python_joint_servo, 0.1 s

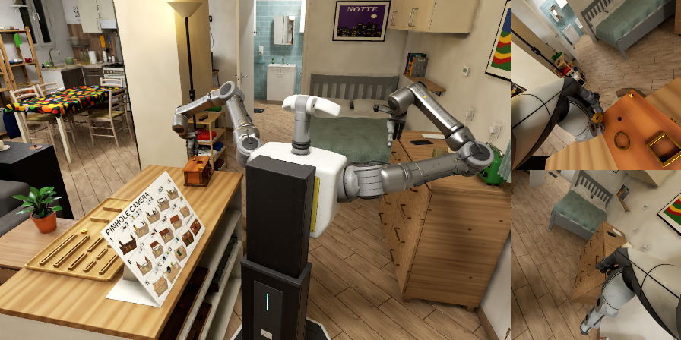R joints 76 71 -30 111 -102 102 -129, 546 -237 327, 0 0 -100, 100 0 0, 104, tips 9 -10 133, 25 112 135, 7 113 135, -11 113 131. L joints 112 61 126 78 -88 -64 -100, 377 777 119, -1 1 -100, -95 -32 0, 16, tips 16 -35 133, 26 -67 135, 7 -67 135, -11 -46 60. Torso joints 695. Base. Camera -930 -368 808, 79 44 -42, 49 -87 0
right.servo_j([1.323, 1.235, -0.531, 1.937, -1.783, 1.783, -2.247])
right.gripper.move(0.104)
right.move_thumb(0.009, -0.010, 0.133)
right.move_index(0.025, 0.112, 0.135)
right.move_middle(0.007, 0.113, 0.135)
right.move_ring(-0.011, 0.113, 0.131)
left.servo_j([1.953, 1.059, 2.201, 1.363, -1.529, -1.110, -1.742])
left.gripper.move(0.016)
left.move_thumb(0.016, -0.035, 0.133)
left.move_index(0.026, -0.067, 0.135)
left.move_middle(0.007, -0.067, 0.135)
left.move_ring(-0.011, -0.046, 0.060)
torso.move(0.695)
base.move(0.000, 0.000, 0.000)

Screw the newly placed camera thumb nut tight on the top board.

right.servo_j([1.319, 1.236, -0.532, 1.940, -1.785, 1.781, -2.246])
left.servo_j([1.911, 1.156, 2.268, 1.194, -1.657, -1.295, -1.909])
left.gripper.move(0.001)
left.move_thumb(0.017, -0.045, 0.131)
left.move_index(0.025, -0.060, 0.133)
left.move_middle(0.006, -0.061, 0.133)
torso.move(0.697)
